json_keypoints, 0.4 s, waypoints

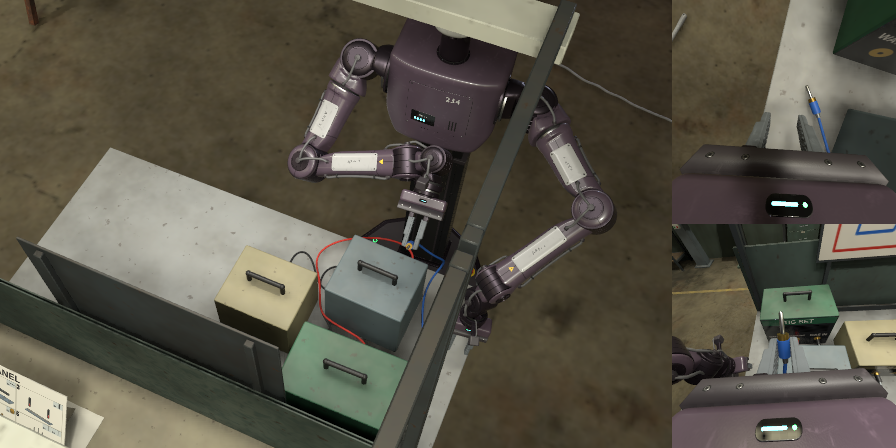R 461 47 404, 83 1 -56, 1 -100 0, 17. L 535 232 92, 26 -8 -96, 12 -99 11, 38. Base. Camera 1442 221 2046, -50 -19 -85, -36 93 0
{"right": {"points": [361.2, 46.1, 471.5, 460.6, 65.3, 404.5, 460.8, 28.7, 404.4]}, "left": {"points": [504.1, 241.1, 207.5, 538.3, 203.3, 95.0, 531.5, 260.7, 88.7]}, "base": [0.0, 0.0, 0.000]}

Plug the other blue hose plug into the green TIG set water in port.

{"right": {"points": [361.7, 45.4, 471.4, 461.1, 56.4, 404.4, 461.2, 36.2, 404.3]}, "left": {"points": [526.0, 175.1, 174.5, 563.4, 140.5, 62.1, 545.6, 195.3, 54.3]}, "base": [0.2, 0.0, 0.000]}
